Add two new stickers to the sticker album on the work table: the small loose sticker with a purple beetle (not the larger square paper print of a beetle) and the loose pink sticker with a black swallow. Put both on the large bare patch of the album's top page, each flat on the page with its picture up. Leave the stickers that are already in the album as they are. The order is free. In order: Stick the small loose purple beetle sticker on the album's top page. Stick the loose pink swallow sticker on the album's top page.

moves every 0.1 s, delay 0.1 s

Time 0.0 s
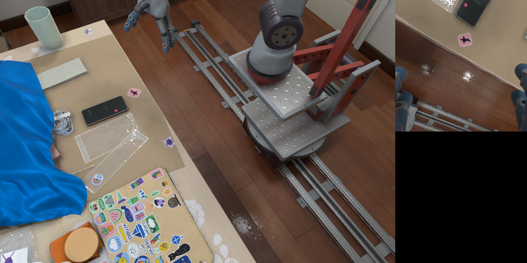C558 R460652437475597492413482546126t518426647i518574647m482574647r482426647e555540446

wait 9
R500501499
R501504495499502500500t500504500i500496500m500496500r500504500
R502507489498503501500t500507500i500493500m500493500r500507500
R502511482497505501500t500509500i500491500m500491500r500509500
R503513478496506501500t500510500i500490500m500490500r500510500
R503515476495506501500t500508500i500490500m500490500r500510500
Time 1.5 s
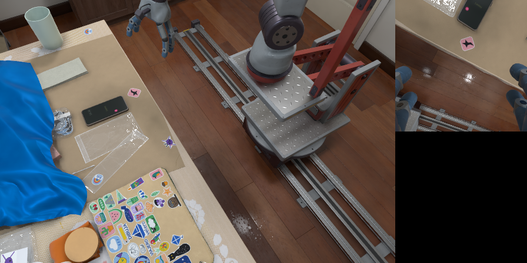C558 R460655432474596490415482550117t518434647i518566647m482566647r482434647e554540446

R504514476495507502500t500507500i500490500m500490500r500510500
R504514475495507502500t500505500i500489500m500489500r500511500
R504513475495506501500t500506500i500489500m500489500r500511500
R503514475495506501500t500506500i500489498m500489498r500511498
R504514475496506502500t500508500i500489493m500489493r500511493
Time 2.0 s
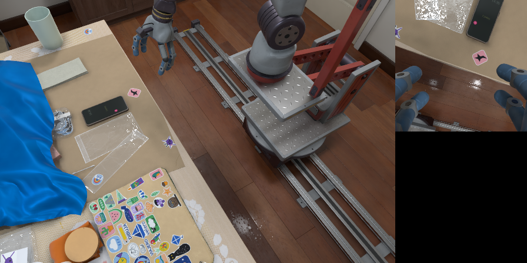C558 R462663419470594486423485562088t518445647i518550647m482550647r482450647e551541443

R504513475496505502500t500508500i500489489m500489489r500511489
R504513476496505502500t500508496i500490486m500490486r500510486
R504513476495505502500t500509492i500497493m500497493r500503493
R504513475495505502500t500509489i500497495m500497495r500503495
R504514475496504502500t500508490
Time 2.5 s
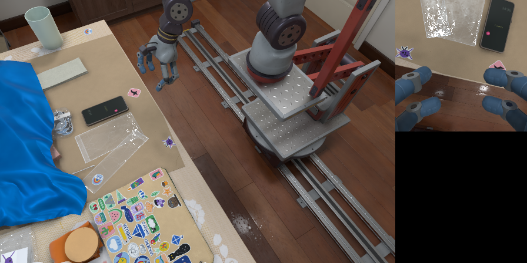C558 R464670405465592482430488571058t518459643i518533633m482533633r482467633e546542439

R504514475496504502500t500503495
R504514475496503502500t500502496
R505514475496503502500t500502497
R505514475496503501500t500502500i500498499m500498499r500502499
R504514475496502502500t500502502i500494498m500494498r500506498
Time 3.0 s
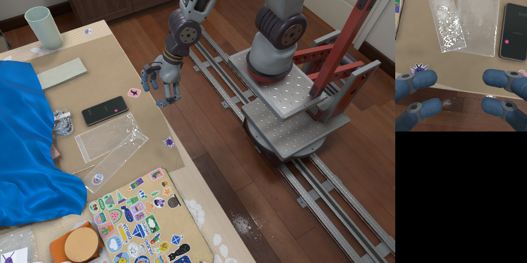C558 R467678392461589478436491576048t518467632i518531631m482531631r482469631e540544432

R504515475496502502500t500501499i500501500m500501500r500499500
R505515475496501502500
R504516476496501502500i500503501m500503501r500497501
R504517478495501502500
R504519479495500501500
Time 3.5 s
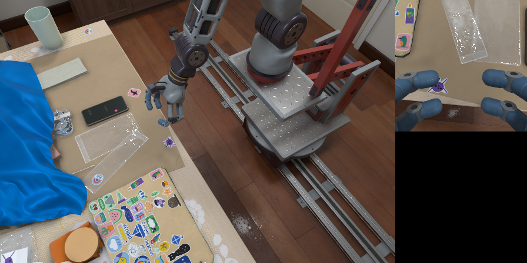C558 R469686379457586473439494579046t518469631i518531630m482531630r482469630e532548422

R504520480496500501500
R503520483496500501500
R502518487496500501500
R502514492
R501510495499500501500
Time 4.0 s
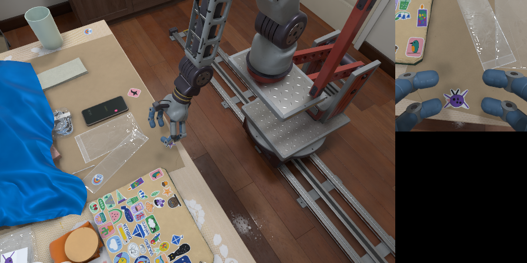C558 R471697369455583467440499580046t518469631i518531630m482531630r482469630e524555411

R500505498499500501500
R500502499
hold
hold
R501510500
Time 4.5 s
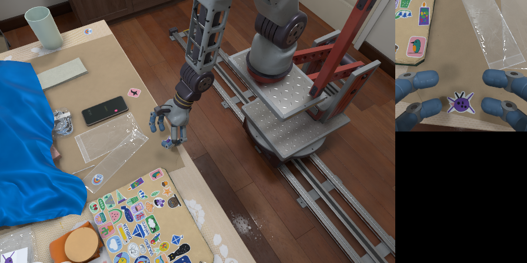C558 R471700368455582466440500580046t518469631i518531630m482531630r482469630e522557408

R502520499
R502522499
R502517499500501500500
R501514499
R500511500
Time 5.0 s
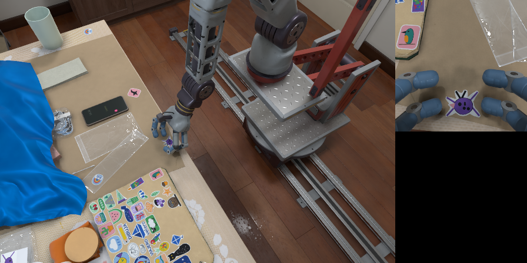C558 R472708367454582466440500580046t518469631i518531630m482531630r482469630e517563403

R500506500
hold
Rr500500501
hold
Ri500498500m500499501r500501501
Rt500504500i500495500m500496501r500504501
hold
Rt500504500i500496500m500496501r500504501
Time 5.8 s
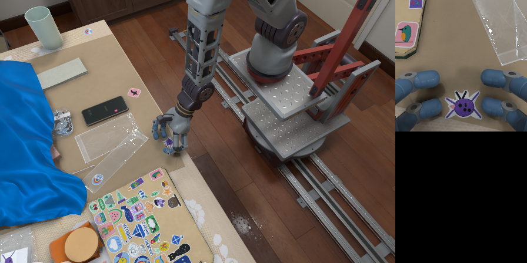C558 R472710367454582466440500580041t518471631i518528630m482530630r482470630e515565401

Rt500503500m500496501r500504501
Rt500500499i500498499m500498500r500502500
Rt500501499i500497499m500497500r500503500
hold
Rm500497500r500503500
Rt500501500i500498500
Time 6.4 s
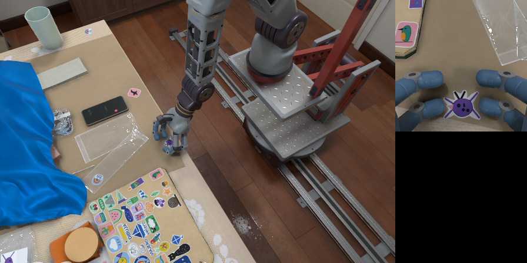C558 R472710367454582466440500580033t518474630i518523630m482527630r482472629e515565401

Rm500497500r500503500
Rt500501500
Rt500501500i500499500m500496500r500504500
R501499501
R501495501
R500491500t500499501i500504502m500498501r500502501
R500487500i500504501m500497500r500503500
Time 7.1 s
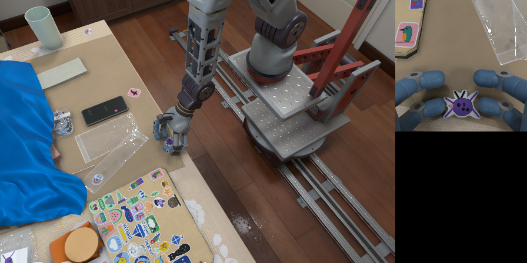C558 R472709368455583467440500580030t518476630i518521629m482527631r482473630e516564402

R500484500r500503500
R500483500
R500489500m500496499r500504499
R500496500
Rm500495499r500505499
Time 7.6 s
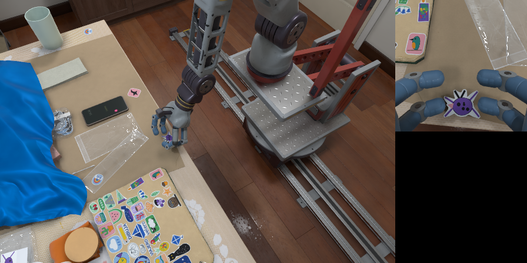C558 R472702368454582466440500580035t518475631i518525630m482527631r482473631e521559406

hold
R500499498r500505498
R502494490m500494498r500506498
R505489479500501500500
R509488465500502500500r500506497
R512489454500503500500m500493497r500507497
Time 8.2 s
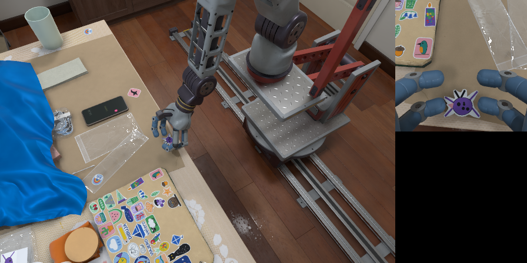C558 R473699363454582467441500581035t518475631i518525630m482527632r482473632e524557405

R513491450499502500500
R513494449499501500500
R512496449499501500500m500492497r500508497
R512497449m500492496
R512499449499501501500r500508496
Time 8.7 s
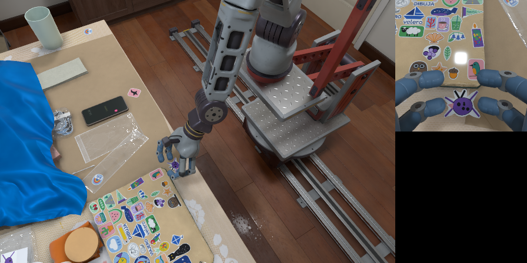C558 R480695337453582468444500583035t518475631i518525630m482527632r482473631e534559394

R512501448m500491496r500509496
R512504449500502500500
R512505450
R511508454499502499500m500490496r500510496
R509509461
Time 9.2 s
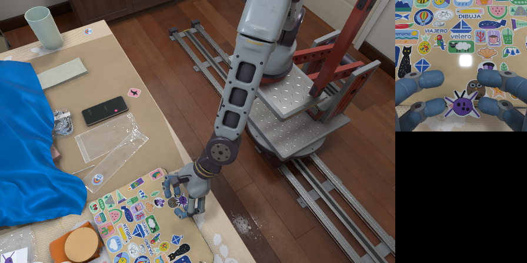C558 R487697309451582469446499584035t518475631i518525630m482527631r482473631e539568380

R506510472500501499500m500489495
R504509482r500511495
R502505491
R501501497500500500500m500488495
Rr500512495
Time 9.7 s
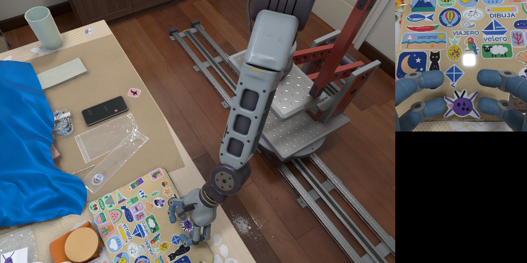C558 R490701296452582470448500585035t518475631i518525630m482527631r482473631e541575371

hold
R499501500
R499507500m500487494r500513494
R500513501
R500514501m500486494
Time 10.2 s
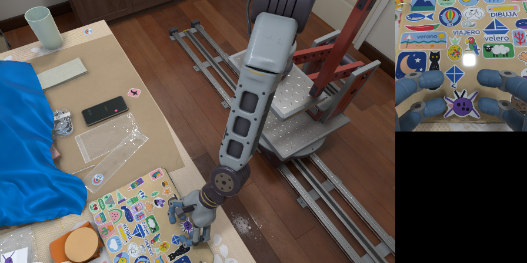C558 R490703296452582470448500585035t518475631i518525630m482527631r482473631e540576371

R500511501
R500509501500501500500r500514494
R500507501r500514493
R500505500m500485493
Rr500515493
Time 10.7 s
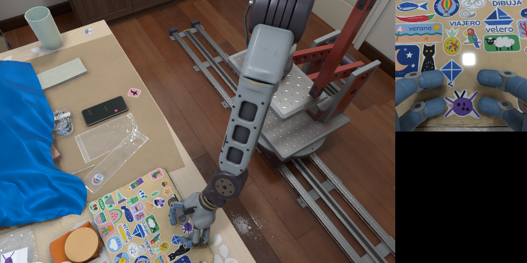C558 R490708296451582471448500586035t518475631i518525630m482527631r482473631e540580368

hold
Rm500484494r500516493
Rt500498500i500503500m500487494r500513493
Rt500494500i500506500m500490495r500510494
Rm500491495r500509494
Rm500492495r500508495
Rm500493496
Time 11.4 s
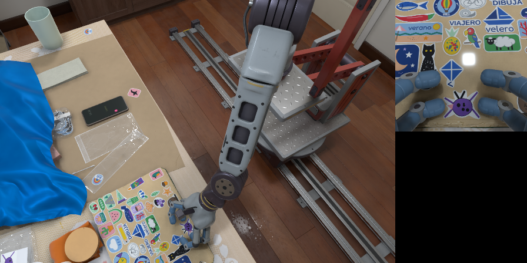C558 R490709296451582471448500586044t518470631i518530631m482527630r482473630e539580368

Rm500494496r500507496
Rm500494497r500506497
R500499500m500495498
Rr500504498
Rm500496499r500504499
Rr500503499
Rm500497499r500502500
Rm500498500
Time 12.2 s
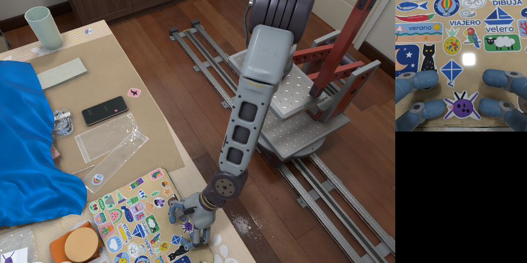C558 R490708296451582471448500586047t518468631i518531631m482528629r482473628e539580368

Rm500499500r500501501
Rr500500501
Rm500500501r500499501
Rm500501501
Rm500503501r500497501
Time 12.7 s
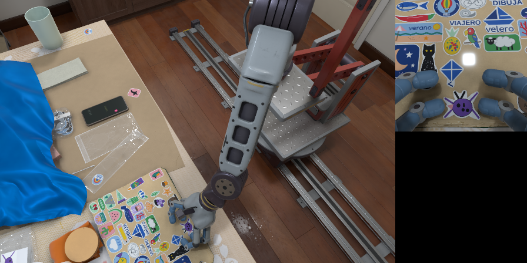C558 R490708296451582471448500586047t518468631i518531631m482527629r482472630e539580368

Rm500503501
hold
R500499500m500502500
R500497500r500499500
R500494500
R500488500
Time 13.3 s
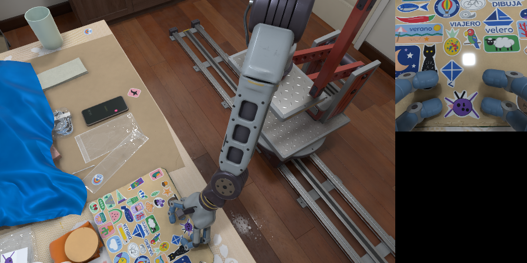C558 R490707296451582471448500586047t518468631i518531631m482531630r482469631e540579368

R499484502
R495484511500502500500
R490488522500504500500
R485489534500506500500
R481490543500508500500
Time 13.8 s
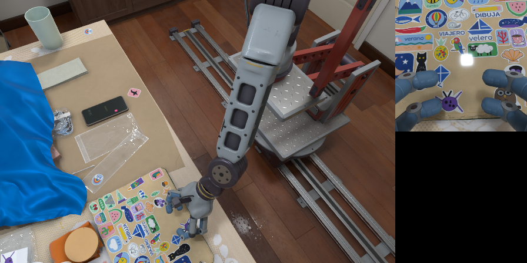C558 R487700303450582473452500588047t518468631i518531631m482531630r482469631e540574373

R480491546500508500500
R480493547500508500500
R479494547501509500500
R479495547501509500500
R480496547501508500500
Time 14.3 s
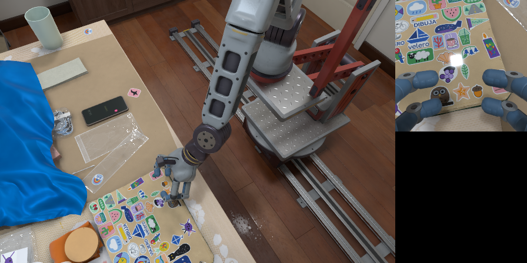C558 R475696328447582480466500594047t518469631i518531631m482531630r482469631e535565385

R480496548500508500500
R480497548500509500500
R480497547501509500500
R480498547501508500500
R480498548500508500500
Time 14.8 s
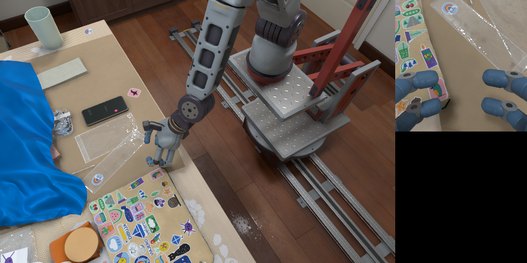C558 R464694354445583489481500598047t518469631i518531631m482531630r482469631e529560397

R480499548500509500500
R480499547501509501500
R480500547501508501500
R480500548500508500500
R480501548500508500500
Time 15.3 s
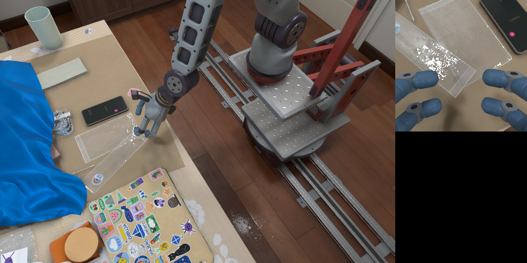C558 R453693380443582497496500600047t518469631i518531631m482531630r482469631e523557408

R480501548501508501500
R480502548501508501500
R480502548500509500500
R481504547500509500500
R481505546501508501500
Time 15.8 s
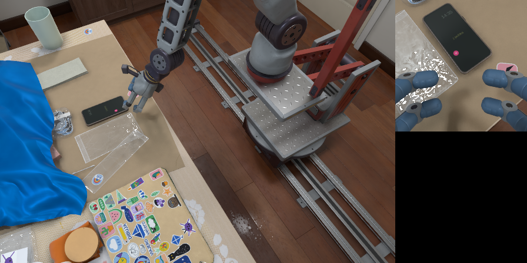C558 R441694406443582506511501599047t518469631i518531631m482531630r482469631e516557420

R483506543501507501500
R485507537500506500500
R489507528500505500500
R492507519501504500500
R496504509
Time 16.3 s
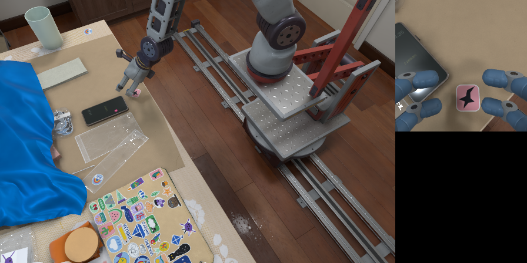C558 R433697426444582513522500597047t518469631i518531631m482531630r482469631e508559429

hold
hold
hold
R500511501
R500522502
R500525502
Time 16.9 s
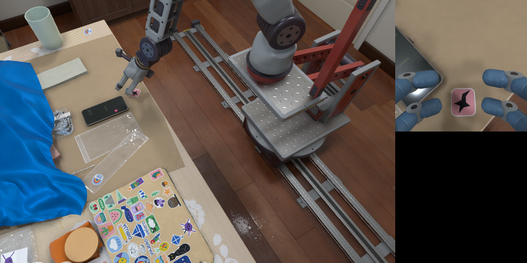C558 R433700427444582514523500597047t518469631i518531631m482531630r482469631e505561429

R501520501
R500516501
R500512500
R500507500
Rm500500501
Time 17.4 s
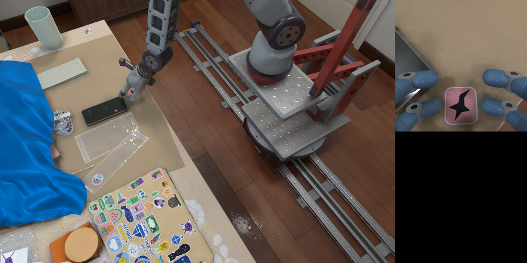C558 R433710428444582514523500597047t518469631i518531631m482531630r482469630e497568427

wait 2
Rt500502500i500497500m500497501r500503501
Rt500504500i500495500m500495501r500504501
Ri500495500
Rt500505500i500495500r500505501
Rt500504500i500496500m500496501
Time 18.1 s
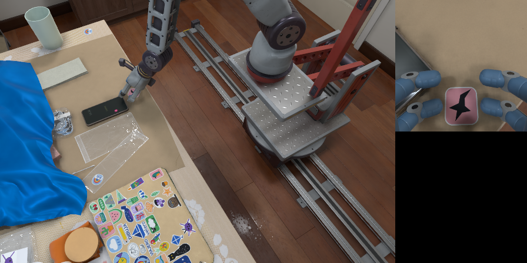C558 R433710428444582514523500597039t518472631i518527631m482529630r482470630e497568427

Rt500503500i500497500m500496501r500505501
Rt500502500m500496501
Rt500502499m500495500r500505500
Rt500499499i500497499m500498500r500502500
Rt500500499i500496499m500497499r500503499
Ri500496499
